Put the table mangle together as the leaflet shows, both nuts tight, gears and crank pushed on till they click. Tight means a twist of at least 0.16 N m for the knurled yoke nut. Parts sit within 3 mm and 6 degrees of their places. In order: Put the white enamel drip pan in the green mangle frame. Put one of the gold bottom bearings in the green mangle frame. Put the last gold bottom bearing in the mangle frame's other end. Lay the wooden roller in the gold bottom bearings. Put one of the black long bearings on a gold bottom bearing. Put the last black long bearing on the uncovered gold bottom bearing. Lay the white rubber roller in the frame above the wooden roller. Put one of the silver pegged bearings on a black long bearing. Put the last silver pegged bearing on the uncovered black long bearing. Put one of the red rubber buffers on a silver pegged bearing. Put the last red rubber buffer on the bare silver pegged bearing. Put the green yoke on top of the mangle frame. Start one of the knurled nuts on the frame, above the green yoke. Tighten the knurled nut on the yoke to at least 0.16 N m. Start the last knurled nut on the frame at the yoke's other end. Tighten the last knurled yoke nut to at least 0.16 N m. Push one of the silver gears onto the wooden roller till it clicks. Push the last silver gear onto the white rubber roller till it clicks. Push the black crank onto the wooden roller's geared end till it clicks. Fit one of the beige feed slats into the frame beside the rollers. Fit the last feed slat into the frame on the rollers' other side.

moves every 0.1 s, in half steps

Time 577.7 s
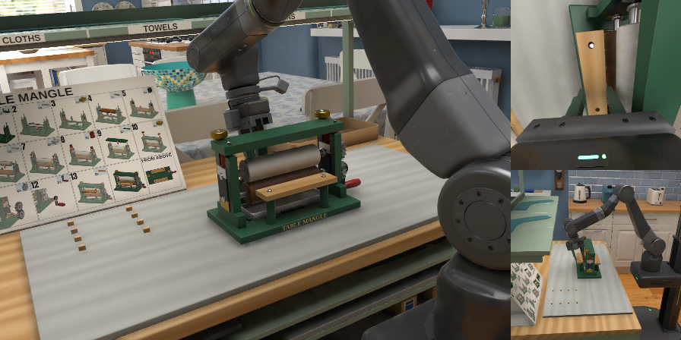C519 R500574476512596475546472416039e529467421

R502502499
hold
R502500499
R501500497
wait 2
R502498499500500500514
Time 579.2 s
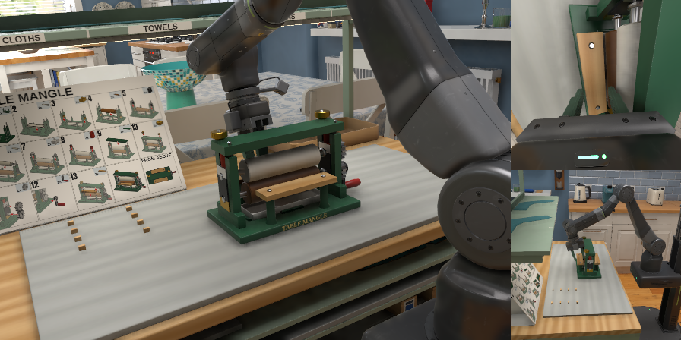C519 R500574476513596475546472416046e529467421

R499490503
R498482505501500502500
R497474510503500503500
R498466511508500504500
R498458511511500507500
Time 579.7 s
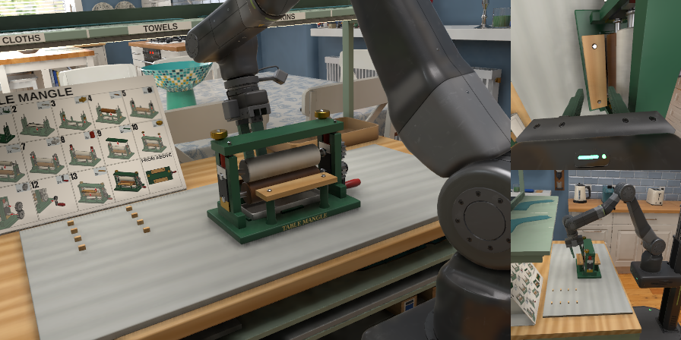C519 R499568479510597479547476415046e530466420

R497450510516498509500
R496444508519498510500
R497436503518500508500
R501430497516500509505
R505426490513500508500
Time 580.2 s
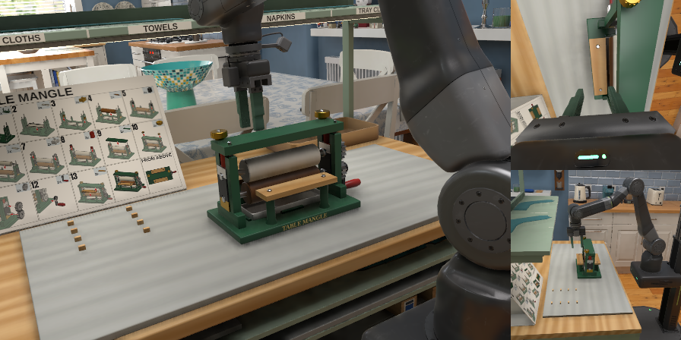C519 R499551480502600494549494413047e538458410

R508426480511500507508
R512434462508500504500
R518444443505500502508
R524454425
R529460415500500500509
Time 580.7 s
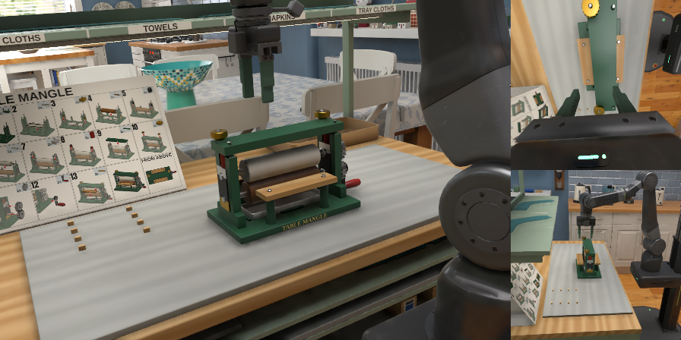C519 R503536466499600500549500413071e550450394

R532464412500500500500
R534464413500500500507
R531466421
R524470432
R515478452
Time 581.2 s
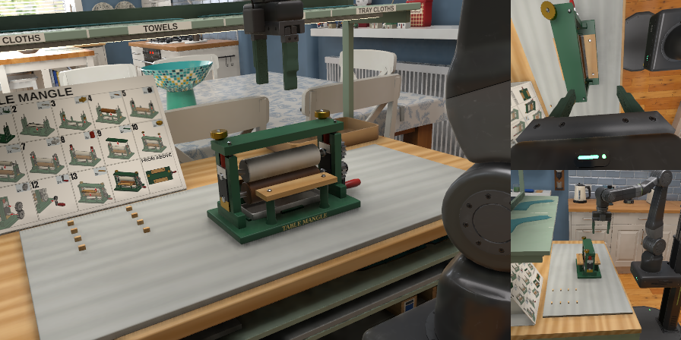C519 R511527445499600501549501413078e565446376

R509486471
R504494488
R501498497500500500505
hold
hold
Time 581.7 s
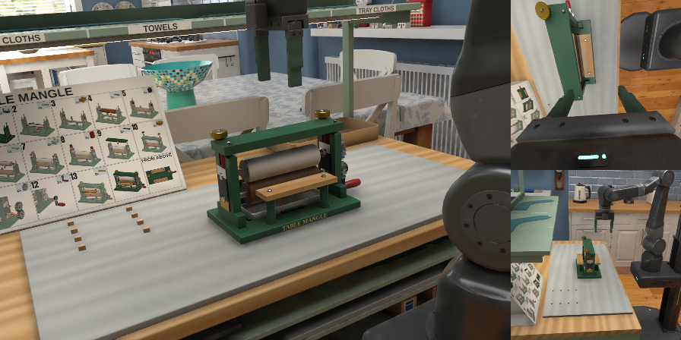C519 R511526443499600500549501413083e568445373

R500500500498500501497
hold
R500500500500500500500
hold
hold
R502498499
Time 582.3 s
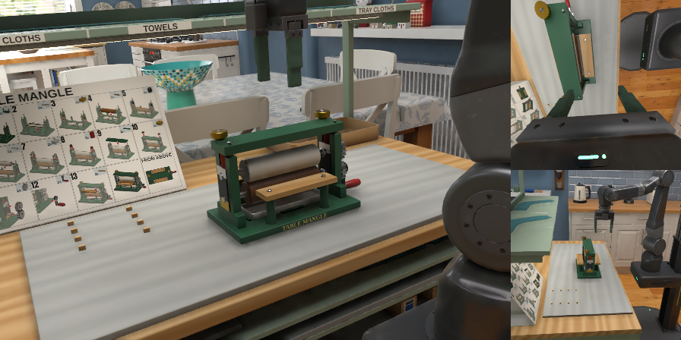C519 R511526443499600500549500413083e568445373

hold
hold
hold
hold
hold
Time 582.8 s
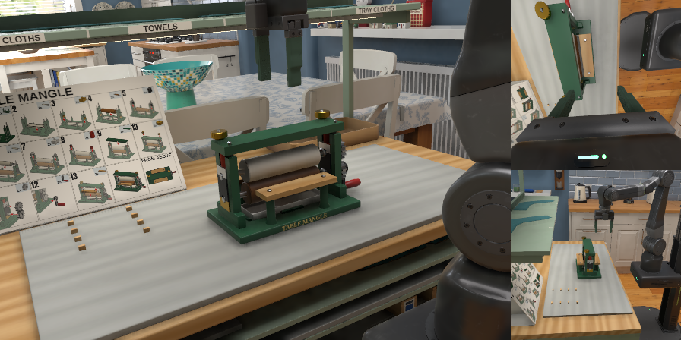C519 R511526443499600500549500413080e568445373

hold
hold
hold
hold
hold
